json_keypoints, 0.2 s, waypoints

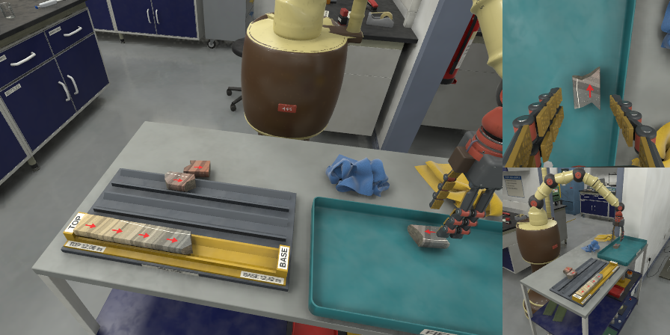R 651 348 102, 0 -1 -100, -100 -8 0, 63. Base. Camera 1110 5 583, -74 -9 -67, -15 99 3
{"arm": {"points": [650.9, 348.4, 221.6, 692.9, 351.1, 101.7, 609.8, 344.4, 101.5]}, "base": [0.0, 0.0, 0.000]}

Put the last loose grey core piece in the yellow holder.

{"arm": {"points": [651.2, 348.5, 209.3, 693.1, 351.2, 89.4, 610.0, 344.5, 89.2]}, "base": [0.0, 0.0, -0.001]}
